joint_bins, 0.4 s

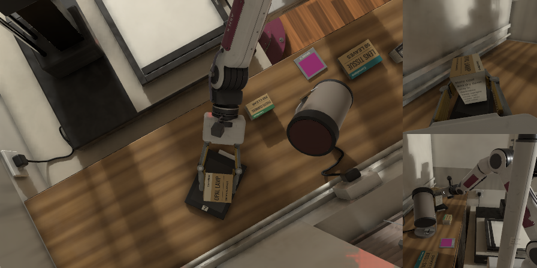R joints -43 35 97 -34 -22 27, 553 576 1060, 52 77 -38, 83 -56 0, 66. Camera 582 522 1975, -6 -9 -99, -87 49 1

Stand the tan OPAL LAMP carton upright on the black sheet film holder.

128 130 129 131 126 125 113
